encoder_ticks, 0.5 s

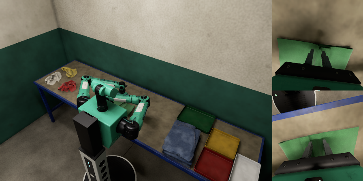R joints 81 -15 -100 90 80 -83 107, 365 235 52, 0 0 -100, 1 100 0, 37. L joints 82 47 -96 102 83 -78 -125, 579 232 50, 0 -4 -100, -1 -100 4, 28. Torso joints 617. Base. Camera -639 -777 1470, 64 44 -63, 56 -83 0
2964,1872,913,3067,2962,1105,3268,37,2976,2580,955,3204,2992,1166,625,28,617,0,0,2048

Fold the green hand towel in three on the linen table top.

2947,1875,898,3060,2948,1118,3263,31,2944,2602,971,3194,3014,1221,585,28,617,0,0,2048
